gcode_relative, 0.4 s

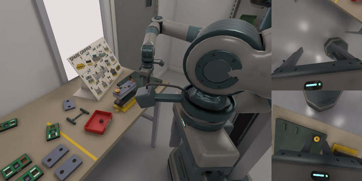R 475 -223 27, -1 0 -100, 42 91 0, 36. L 462 429 276, 0 0 -100, 0 -100 0, 128. Base. Camera 563 588 604, -2 -81 -59, -100 3 -1

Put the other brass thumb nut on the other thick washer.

T1 G91 G1 X-0.1 Y-0.6 Z2.3 A0.0 B-0.2 C0.0 S0.0
